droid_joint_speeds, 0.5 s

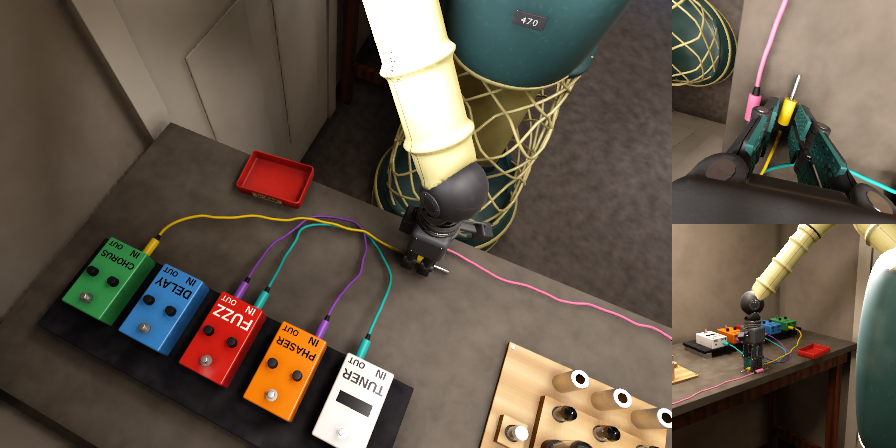R joints 131 11 31 110 -51 -40 -31, 675 -39 881, -1 0 -100, 100 -3 -1, 24. Torso joints 606. Camera 1002 -72 1575, -42 -17 -89, -39 92 1

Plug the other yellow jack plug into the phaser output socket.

[0.00, 0.00, 0.00, 0.00, 0.00, 0.00, 0.00, 1.00, 0.000]
